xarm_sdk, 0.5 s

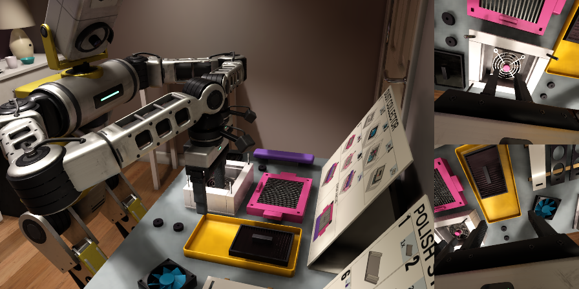R 447 -157 943, 0 0 -100, 1 -100 0, 88. L 381 52 895, 1 0 -100, 1 -100 0, 32. Base. Camera 710 -734 1351, -35 83 -43, 93 36 -6
right.set_servo_cartesian([446.9, -157.4, 942.7, -179.8, -0.3, 0.7])
right.set_gripper_position(682)
left.set_servo_cartesian([381.1, 52.0, 894.7, 179.9, -0.5, 0.8])
left.set_gripper_position(247)
base.move(0.0, 0.0, 0.0)

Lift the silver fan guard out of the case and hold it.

right.set_servo_cartesian([444.7, -157.7, 944.5, -179.8, -0.1, 0.7])
left.set_servo_cartesian([381.5, 51.9, 887.5, 179.8, -0.5, 0.8])
base.move(-0.1, 0.0, 0.0)
